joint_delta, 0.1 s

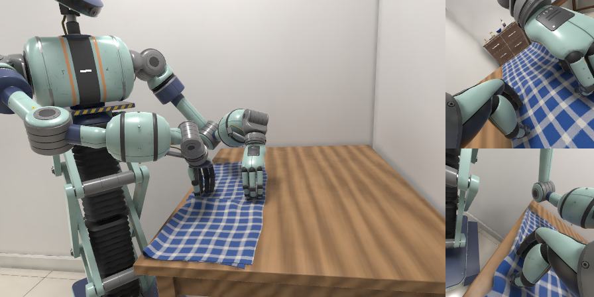R joints 66 -9 -88 61 102 -70 -74, 401 203 766, 0 0 -100, -73 69 0, 40, tips 15 19 124, 21 74 125, 4 74 125, -13 74 122. L joints 11 32 1 103 55 -82 -35, 500 314 766, -1 1 -100, -72 69 1, 39, tips 15 -19 124, 21 -73 125, 4 -73 125, -12 -75 122. Torso joints 360. Camera 1162 -198 1117, -81 53 -25, 56 83 -8

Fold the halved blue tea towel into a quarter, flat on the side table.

R497496499488501498493501t500501500i500501500m499502501r500500500 L501500497493498499498501t500500500i500500500m499498501r500500500
